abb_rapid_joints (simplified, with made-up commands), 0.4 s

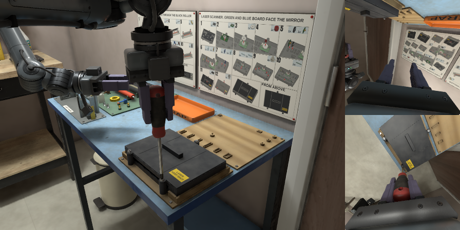R joints -26 22 -30 124 69 -94 80, 219 -236 185, 0 -1 -100, 93 -38 0, 32. L joints 7 33 -90 76 52 28 40, 317 54 162, 70 -71 0, 71 70 0, 44. Torso joints 728. Base. Camera -34 -605 385, 56 72 -41, 78 -63 -3
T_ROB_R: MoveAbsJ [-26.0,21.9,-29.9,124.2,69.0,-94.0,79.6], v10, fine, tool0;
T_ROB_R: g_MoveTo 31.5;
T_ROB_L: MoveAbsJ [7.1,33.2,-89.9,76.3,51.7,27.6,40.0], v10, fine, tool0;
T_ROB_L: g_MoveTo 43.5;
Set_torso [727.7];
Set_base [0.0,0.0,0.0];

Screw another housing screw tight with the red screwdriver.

T_ROB_R: MoveAbsJ [-31.3,16.6,-22.5,126.2,54.6,-92.2,38.8], v80, fine, tool0;
T_ROB_R: g_MoveTo 0.1;
Set_base [0.1,0.1,0.0];
